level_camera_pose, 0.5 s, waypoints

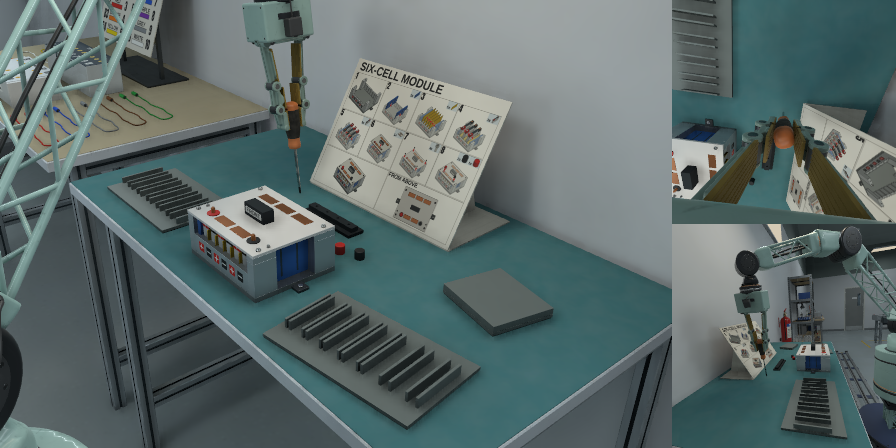R -96 495 1442, 10 99 -12, 77 0 63, 30. Camera 668, 0 46 89, 100 0 0
R476624611510599488577500563030

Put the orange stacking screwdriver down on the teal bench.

R474626613510599487577500563014
